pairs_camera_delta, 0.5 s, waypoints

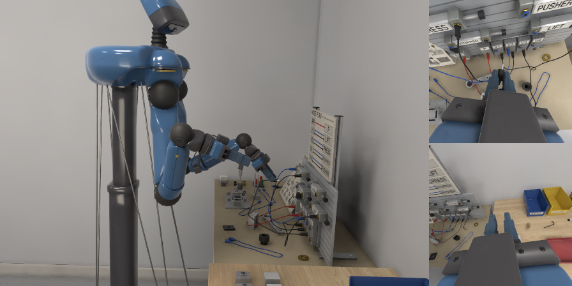R 100 56 1385, 91 37 18, 13 17 -98, 19. L 273 164 2032, 62 78 14, -26 37 -89, 14. Base. Camera 785, 3 -98 -17

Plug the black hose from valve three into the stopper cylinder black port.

R: position x=+0 y=+0 z=+0 | L: position x=+73 y=+2 z=+35 rotation rx=+3.3 ry=-15.7 rz=+0.3 grip=-14 | base forward=+0 left=+0 turn_left=+0.0
